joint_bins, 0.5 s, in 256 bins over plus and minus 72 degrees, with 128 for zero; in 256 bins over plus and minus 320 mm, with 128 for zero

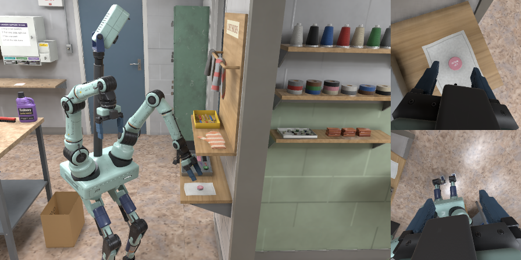R joints -90 14 -79 61 -8 110 7, 286 -174 1183, 0 0 -100, 0 -100 0, 94. L joints -22 18 -47 127 -25 -10 15, 364 342 782, 54 13 -83, 24 -97 0, 68. Torso joints 244. Camera 1430 -900 1712, -61 70 -36, 74 67 3

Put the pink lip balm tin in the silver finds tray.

128 128 128 128 128 128 128 255 141 143 137 121 127 118 133 184 128
